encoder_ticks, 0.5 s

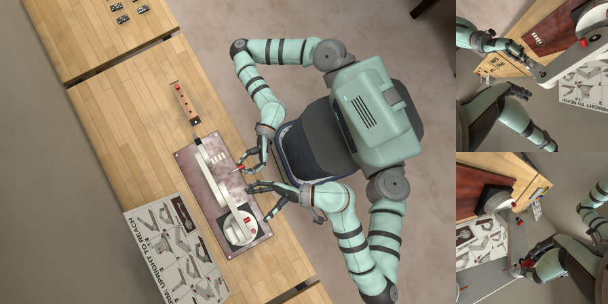R joints 72 48 -47 136 26 -62 -8, 513 14 1041, 98 17 0, -17 98 0, 9, tips 12 28 104, 18 51 105, 3 49 104. L joints 109 79 -48 134 86 -83 -25, 518 135 1176, 99 15 0, -13 84 53, 81, tips 13 11 103, 18 -89 104, 3 -90 105. Torso joints 141. Base. Camera 591 94 2055, -5 -14 -99, -94 34 0
2872,2591,1513,3598,2348,1342,1953,9,12,28,104,18,51,105,3,49,104,3285,2948,1498,3570,3029,1107,1767,81,13,11,103,18,-89,104,3,-90,105,141,0,0,2048

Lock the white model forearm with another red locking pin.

2913,2526,1494,3552,2353,1310,1953,0,15,35,102,17,45,103,4,47,104,3285,2948,1498,3571,3029,1107,1767,81,13,11,103,18,-89,104,3,-90,105,141,0,0,2048
